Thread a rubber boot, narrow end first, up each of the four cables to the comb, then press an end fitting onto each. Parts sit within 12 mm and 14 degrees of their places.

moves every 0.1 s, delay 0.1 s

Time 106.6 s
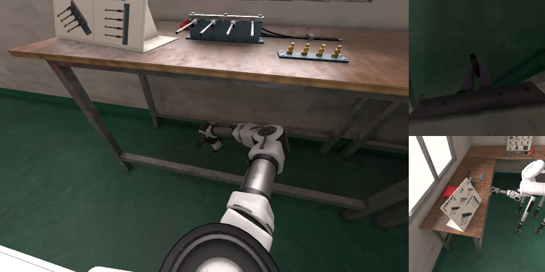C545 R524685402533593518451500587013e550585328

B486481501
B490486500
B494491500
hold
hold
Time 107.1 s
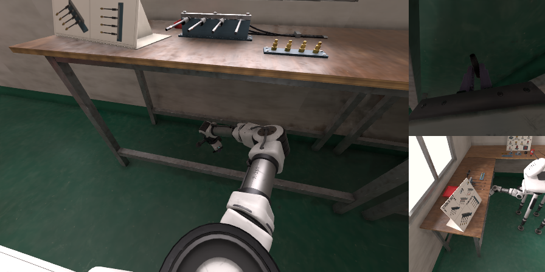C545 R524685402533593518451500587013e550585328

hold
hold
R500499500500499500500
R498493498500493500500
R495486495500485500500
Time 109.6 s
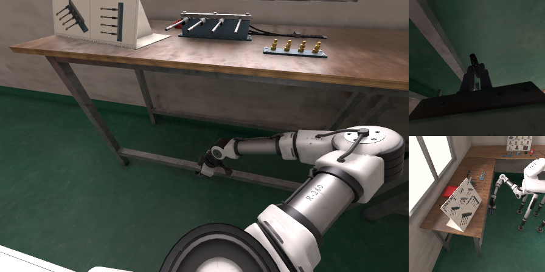C545 R495663346463593507483501402013e578559298

R486498461500462500500e500509503
R486499462500462500500e497508507
R487498462500462500500e495507510
R487498461500462500500e492505513
R489497461500462500500e490503515
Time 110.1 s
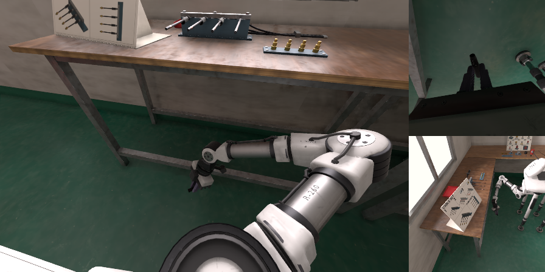C545 R488662326467593483547500412013e578564300

R489498461499463500500e487502518
R490497463499463500500e484501521
R491498464500464500500e482501522
R492498471500470500500e482501520
R494499478500478500500e484501516
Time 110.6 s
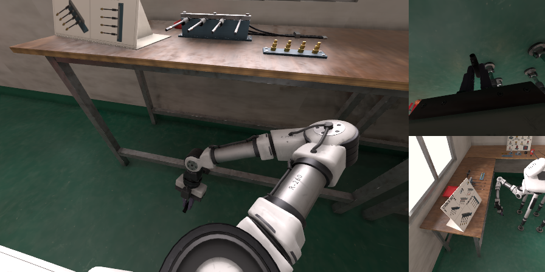C545 R483662307484593466591500458013e571565309

R496500486500485500500
R497500492500491500500
hold
R499500499
R500499500500500500500
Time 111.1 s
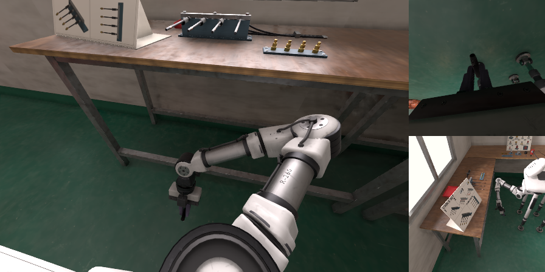C545 R481661302491593464597500477013e566566314

hold
hold
hold
R500496500e499496500
R500492500e499491500
R500487500e500486500
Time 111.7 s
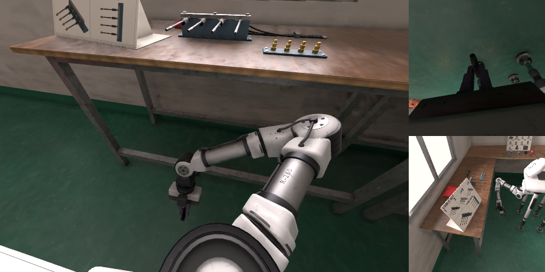C545 R481661302491593464597500477013e566566314

R500483500e500483500
R500478500e501480500
R500475500e501477499
R500474500e501476499
R500474500e500475499
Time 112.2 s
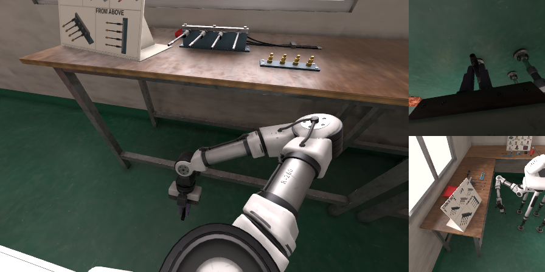C545 R481660302491593464597500477013e566566314

R500477500e500478500
R500478500e500478500
R500479500e500478501
R500477500e499476500
R500479500e499479501
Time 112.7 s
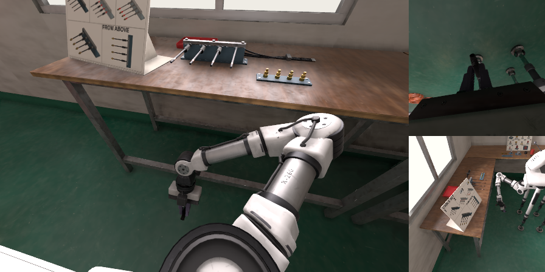C545 R481660302491593464597500477013e567566314

R500479500e500479500
R500479500e500479500
R500479500e500479500
R500478500e500478500
R500478500e500478500
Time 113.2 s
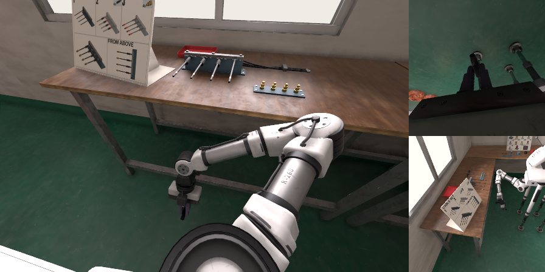C545 R481660302491593464597500477013e566565314

R500479500e500479500
R500480500e500480500
R500480500e500480500
R500480500e500480501
R500477500e500478500
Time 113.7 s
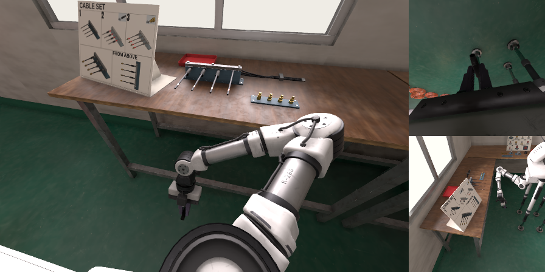C545 R481659302491593464597500477013e566565314

R500477500e500477500
R500477500e500477500
R500478500e500477500
R500478500e500478500
R500478500e500479500
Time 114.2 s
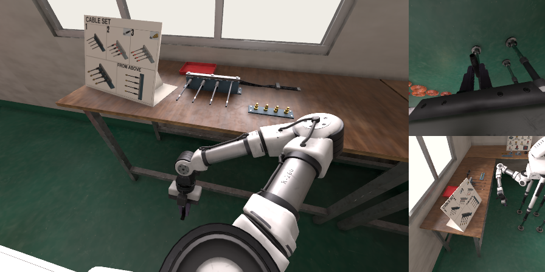C545 R481660302491593464597500477013e566565314

R500478500e500478501
R500477500e499477501
R500479500e499477501
R500482500e499480502
R500486500e499485501
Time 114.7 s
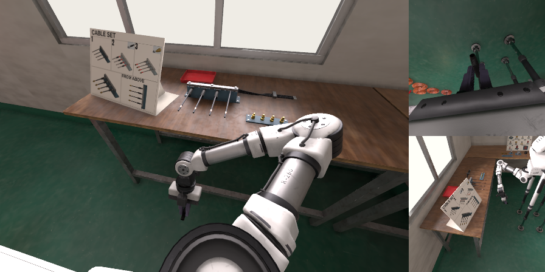C545 R481660302491593464597500477013e566566314

R500490500e499489501
hold
hold
hold
hold
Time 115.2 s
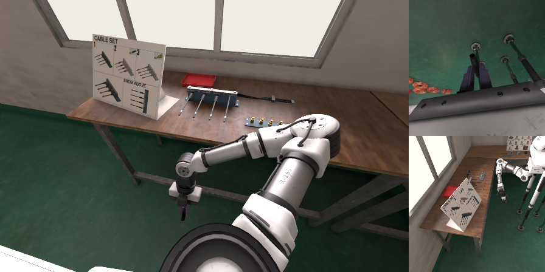C545 R481662302491593464597500477013e566566314

hold
R500498500
R500494500e500495500
R500489500e500490500
R500485500e500485500
R500482500e499481500
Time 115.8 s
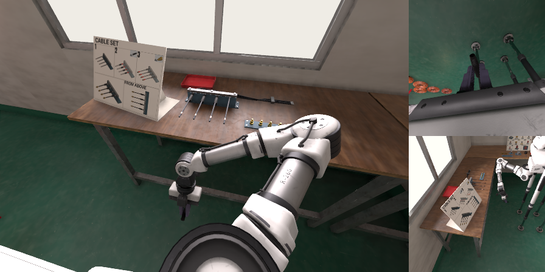C545 R481661302491593464597500477013e566566314

R500477500e500478500
R500473500e500475499
R500472500e501474498
R500476500e500477499
R500479499e500480500
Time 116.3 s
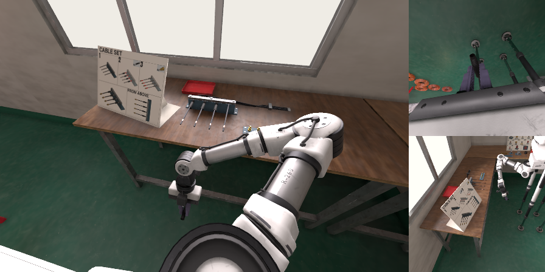C545 R481659302491593464597500477013e566565314

R500479499e500480501
R500476500e500477500
R500476500e500476500
R500476500e500476500
R500476500e500476500
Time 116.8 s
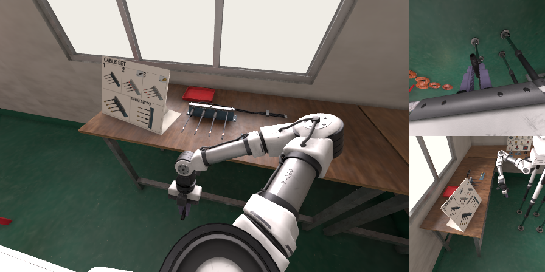C545 R481660302491593464597500477013e567566314

R500475500e500476500
R500475500e500475500
R500476500e499475500
R500479500e499478501
R500479500e500479501
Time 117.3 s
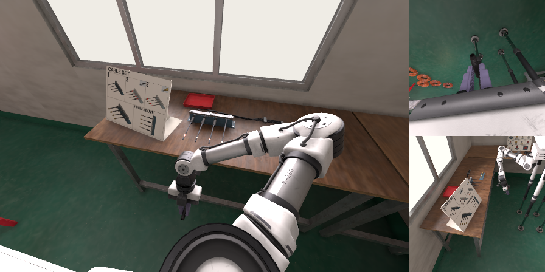C545 R481659302491593464597500477013e567565314

R500478500e500478501
R500475500e500475500
R500475500e500475500
R500475500e500475500
R500476500e500476500
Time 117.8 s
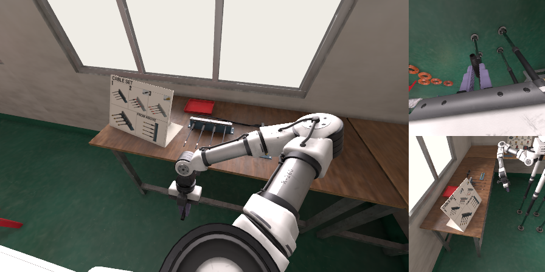C545 R481660302491593464597500477013e566566314

R500476500e500477500
R500476500e500476500
R500476500e500476500
R500476500e499476500
R500478500e500478500
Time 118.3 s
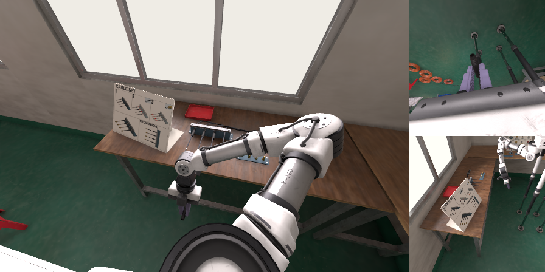C545 R481660302491593464597500477013e566566314

R500482500e499480501
R500486500e499483502
R500491500e499489502
R500495500
hold
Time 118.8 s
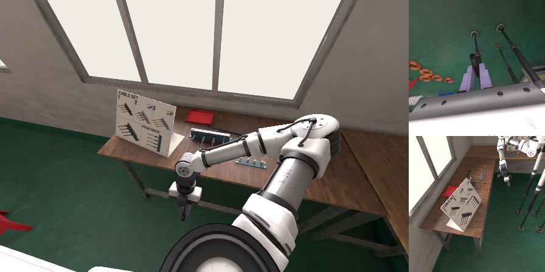C545 R481662302491593464597500477013e566566314

hold
hold
R508500510
R516501521
R525502532e513497486
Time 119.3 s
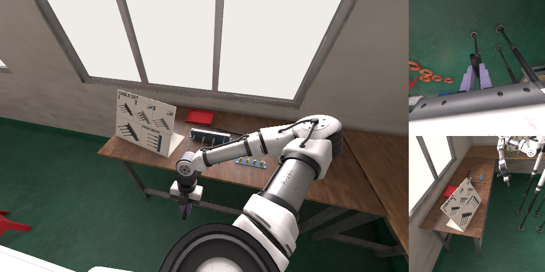C545 R483662304491593464597500477013e567566314

R530502538501500500500e512496485
R534502543e511497486
R534502545501499499500e509501490
R534504545501499499500e507503493
R534506544e505506496
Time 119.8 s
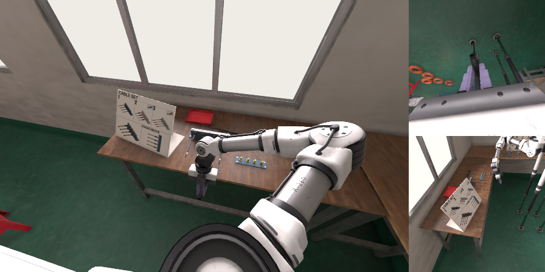C545 R499663324492593464597500477013e573565307

R534506544e503506498
R532505542501500499500e501506501
R526504537e498506504
R519502531e497505505
R511501521501500500500e497504504
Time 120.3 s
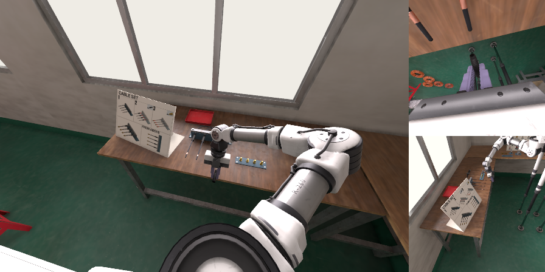C545 R514665345492593465597500477013e574569306

R504500513
R501500506
R500500503
hold
R500500501
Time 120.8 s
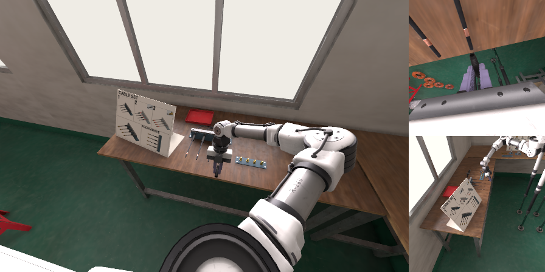C545 R516665350492594466597500477013e573570308

hold
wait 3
R501500502
R502500503
R503500503
R502500503
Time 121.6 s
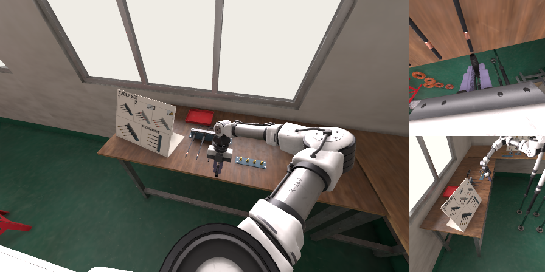C545 R517665351492594466597500477013e573570308

R502500504
R501500504
R501501505
R501501505
R501500505
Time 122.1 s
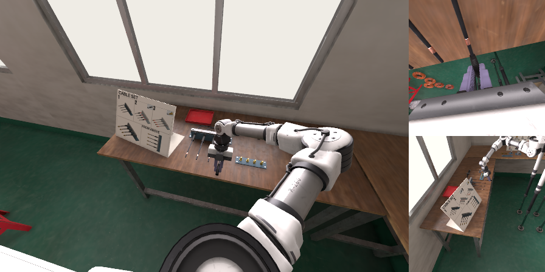C545 R518666353492594466597500477013e572571309

R502500505
R501500506
R501500504
R500499502
hold
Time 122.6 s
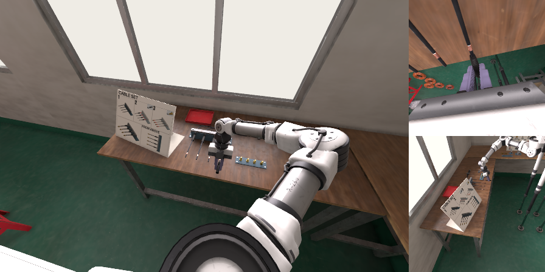C545 R518666355492594466597500477013e572572310

hold
hold
R502500509e495499505
R504500519e491502510
R506500527e488504513
R507500530
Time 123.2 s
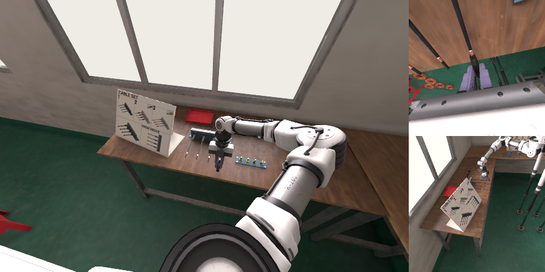C545 R519665359492594466597500477013e570571312

R508501536
R510500542e479512520
R511501546e474514523
R511502548e469515525
R511502547
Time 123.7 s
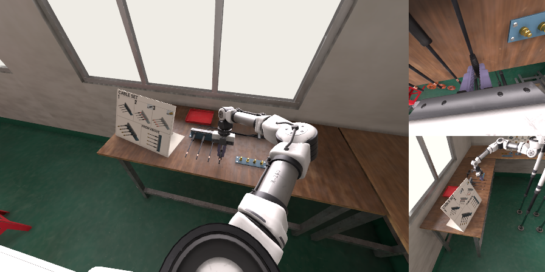C545 R524665378492593465597500477013e561577321

R510502544
R508501535
R505501526
R504500518
R502500511
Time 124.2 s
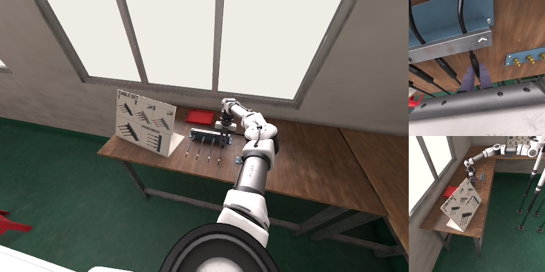C545 R528666397492594466597500477013e543586331

R501500506
hold
hold
hold
hold
R500500500499500500517
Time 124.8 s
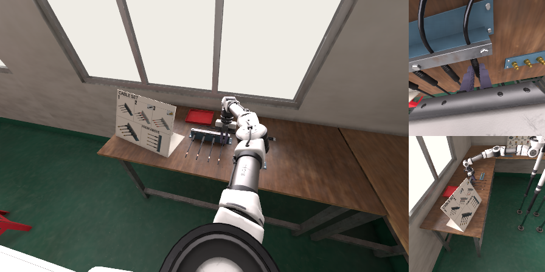C545 R529666400492594466597500477013e539588333

hold
hold
hold
hold
hold
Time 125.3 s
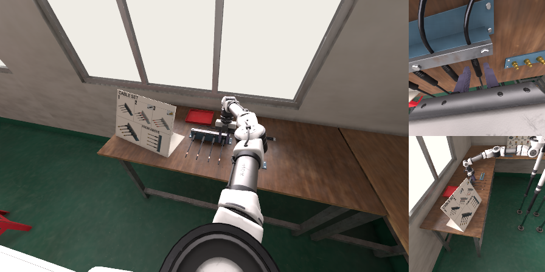C545 R529666400492593465597500477030e538589333

hold
hold
R500490500
R499480499e507484498
R498473499
R494474498
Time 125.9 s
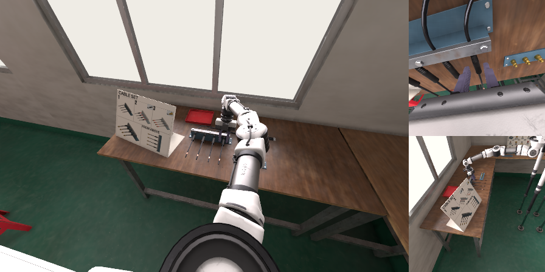C545 R529663400492593465597500477030e539586333

R489480496
R486488493
R487495493
R491499495
R496501497
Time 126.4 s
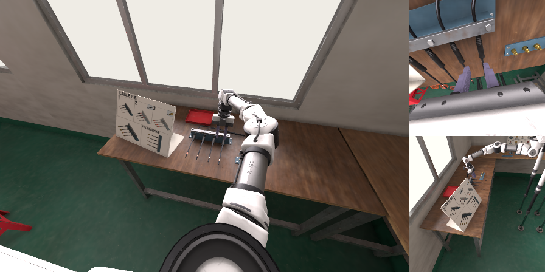C545 R524654398492593465597500477030e543580332

hold
hold
hold
R499500500 B499498498
B494491492
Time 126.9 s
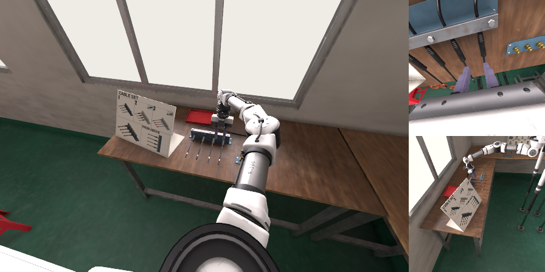C545 R523655397492593465597500477030e544580331

B488481483
B481472475
B478466470
B477465469
B479468472
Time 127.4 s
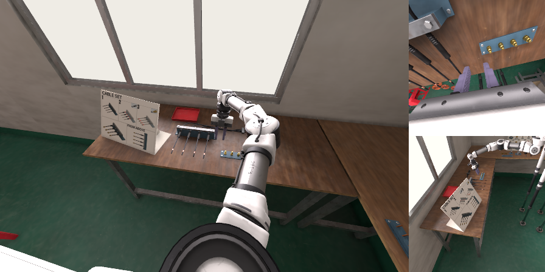C545 R523654397492593465597500477030e541580333

B483475478
B489484486
hold
hold
hold
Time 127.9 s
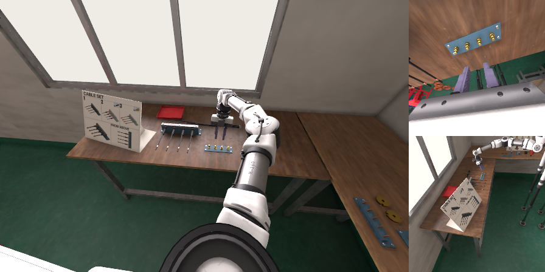C545 R522654397492593465597500477030e544580331

hold
hold
hold
hold
hold
R490502502504497499497
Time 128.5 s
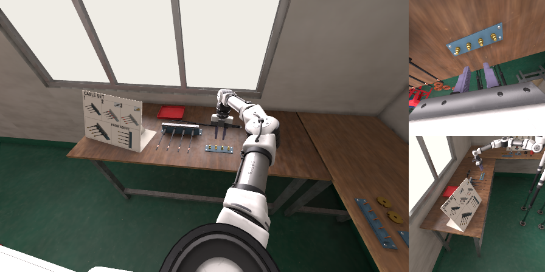C545 R523655397492593465597500477030e544580331

R480505504508495499507
R472508506511492498500
R473510507512492498500
R479515505510494499500e501498500
R487518502506497500500e500501500
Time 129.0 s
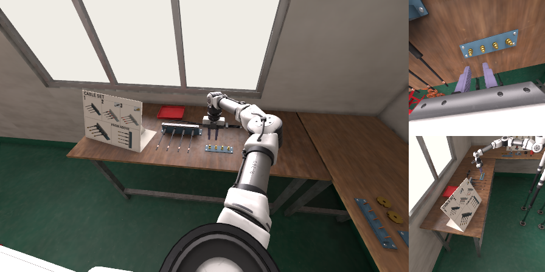C545 R512658400498598479599500488027e545578331

R494516500
R497511500501499500500
R500506501
hold
R500501500
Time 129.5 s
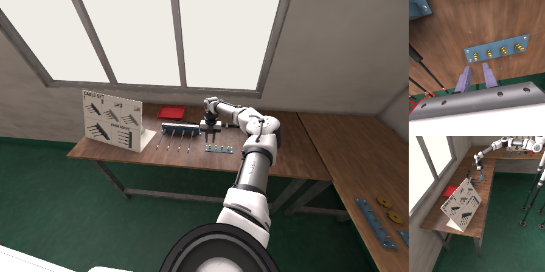C545 R510664400498599483599500490027e545580331

hold
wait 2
R500512500
R499524501500501500500
R499530501
R501527501
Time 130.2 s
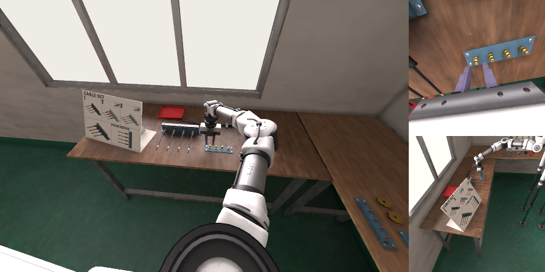C545 R509670400498598483599500489027e544583331

R501520500e496510501
R500512500e497505501
R500505501e498501501
hold
hold
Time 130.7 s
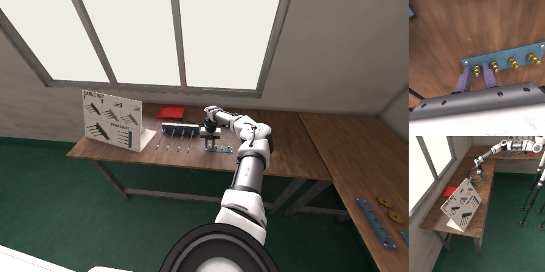C545 R510677400498598483599500489027e542587332

R500499500500500500473
hold
hold
hold
hold
hold
